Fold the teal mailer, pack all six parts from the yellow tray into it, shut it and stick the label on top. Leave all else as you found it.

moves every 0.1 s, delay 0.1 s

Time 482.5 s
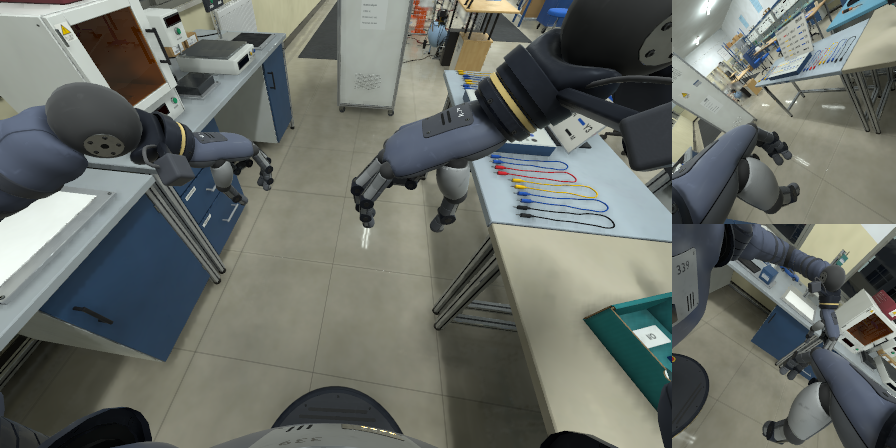C551 R523554299501600499402501518066t515506625i523587625m507587625r490540566l479539559e615546295 L466575333510599511434515426032t515477624i524430625m506430625r490460566l478461560e375554276 E502550

R502499498 L502499498
B501501497
B501501491
B502501483
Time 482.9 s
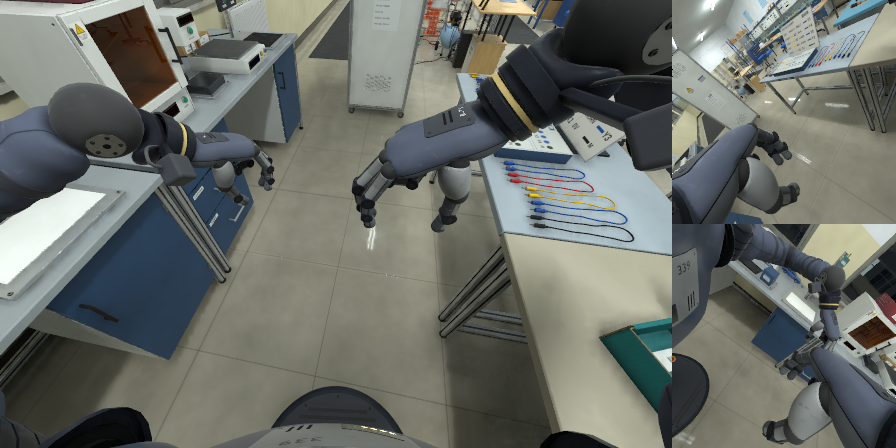C551 R524554299501600500402501518066t515506625i523587625m507587625r490540566l479539559e616546293 L466575334510599511434515426032t515477624i524430625m506430625r490460566l478461560e376554278 E502550

B504501475
L501500502 B505501467
L502500501500501500500 B506501459
R502500499 B507501452
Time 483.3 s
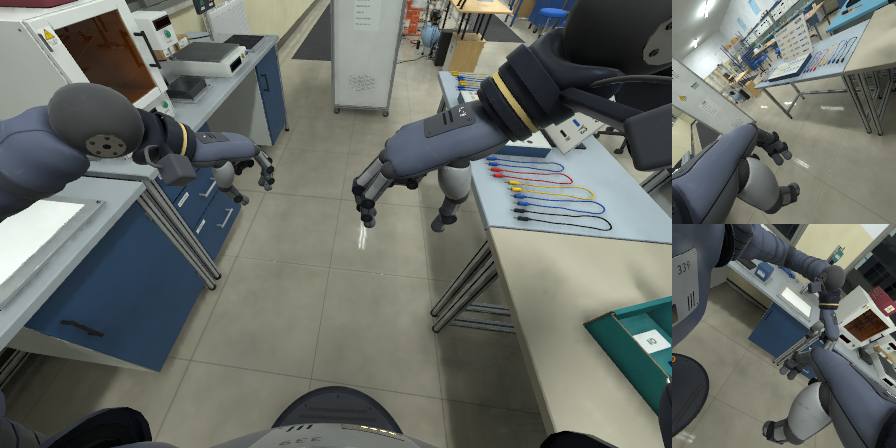C551 R524554299501600500402501518066t515506625i523587625m507587625r490540566l479539559e617546291 L466575334510599511434515426032t515477624i524430625m506430625r490460566l478461560e377554280 E502550

B508501446
B509501439
B510501433
B511500428
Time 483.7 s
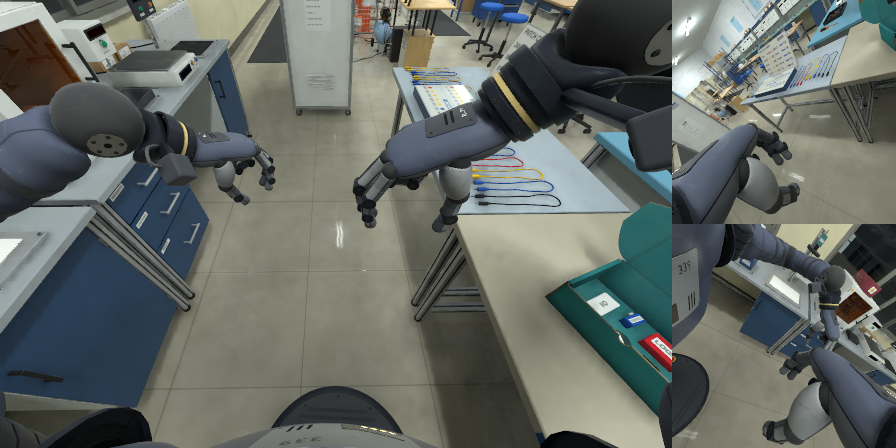C551 R524554299501600500402501518066t515506625i523587625m507587625r490540566l479539559e618546290 L466575334510599511433515427032t515477624i524430625m506430625r490460566l478461560e377554281 E502550

L501499500 B512500423
B512500419
B513500415
L501500499 B513500413
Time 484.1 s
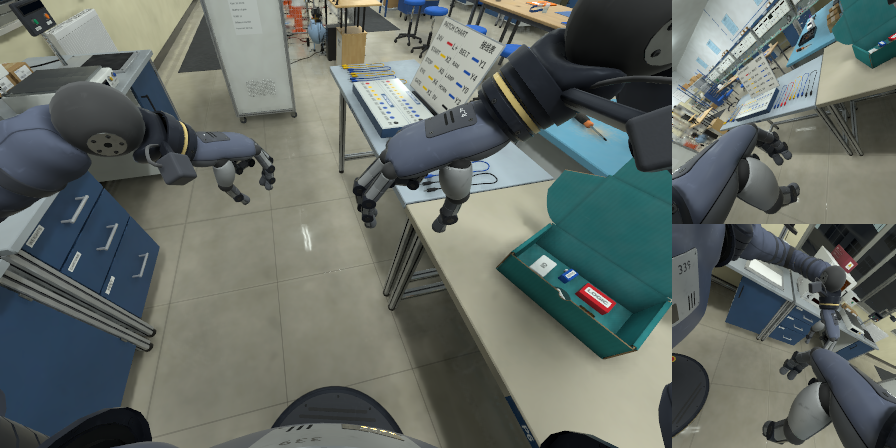C551 R524554299501600500402501518066t515506625i523587625m507587625r490540566l479539559e618546290 L466575334510599511433515427032t515477624i524430625m506430625r490460566l478461560e377554282 E502550

B514500411
B514500410
B514500409
B513500409
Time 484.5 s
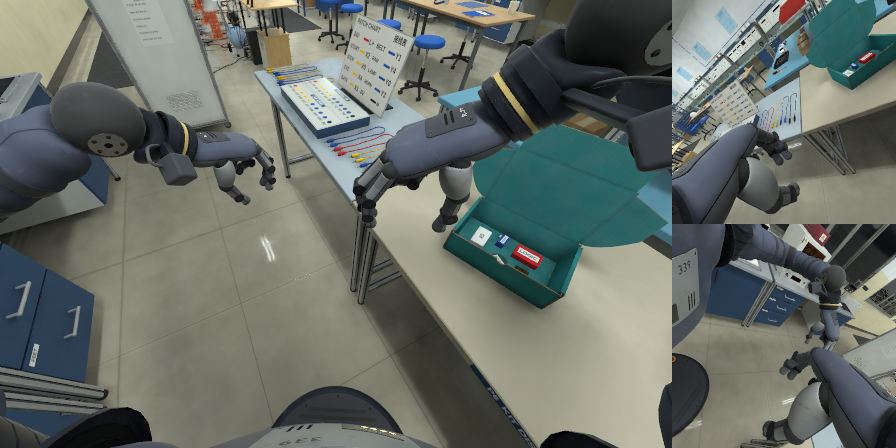C551 R524554299501600500402501518066t515506625i523587625m507587625r490540566l479539559e618546290 L466575334510599511433515427032t515477624i524430625m506430625r490460566l478461560e378554282 E502550

R501500499 B513500410
B513500412
B513500415
B513500419
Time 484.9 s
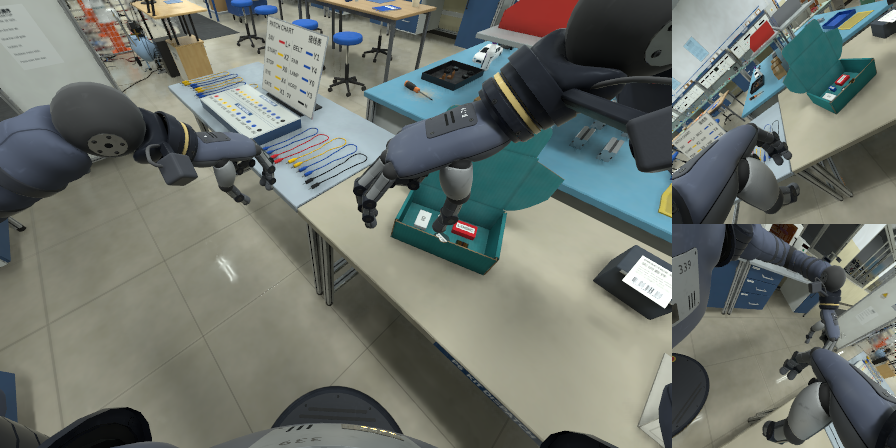C551 R524554299501600500402501518066t515506625i523587625m507587625r490540566l479539559e616546293 L466575334510599511433515427032t515477624i524430625m506430625r490460566l478461560e375554278 E502550

B512500423
B511500427
B510500433
B510500440
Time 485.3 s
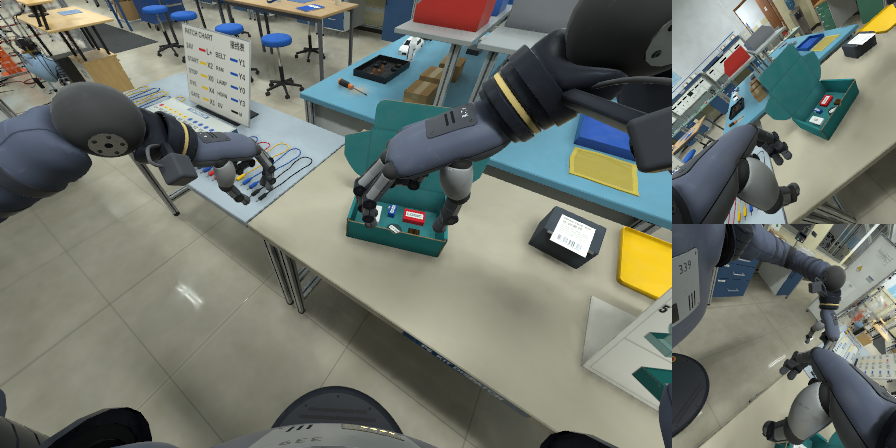C551 R524554299501600500402501518066t515506625i523587625m507587625r490540566l479539559e617546290 L466575334510599511433515427032t515477624i524430625m506430625r490460566l478461560e377554281 E502550

B509500447
L499500500 B508501453
R499500500 B506501461
L499499499 B505501469
